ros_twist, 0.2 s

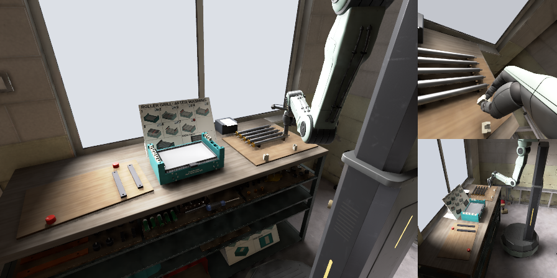R 550 -277 106, 0 -1 -100, 71 -71 0, 0, tips 19 45 148, 22 68 149, 8 54 76, -13 52 67. Base. Camera -350 574 633, 83 -34 -44, -38 -92 -1

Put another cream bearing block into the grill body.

twist: {linear: {x: 0.012, y: 0.108, z: 0.014}, angular: {x: -0.03, y: 0.01, z: 0.63}}
gripper: {position: 0.000}
thumb: {thumb_x: 0.000, thumb_y: 0.000, thumb_z: 0.000}
index: {index_x: 0.000, index_y: 0.000, index_z: 0.000}
middle: {middle_x: 0.000, middle_y: 0.000, middle_z: 0.000}
ring: {ring_x: 0.000, ring_y: 0.000, ring_z: 0.000}
cmd_vel: {linear: {x: 0.000, y: 0.000}, angular: {z: 0.00}}
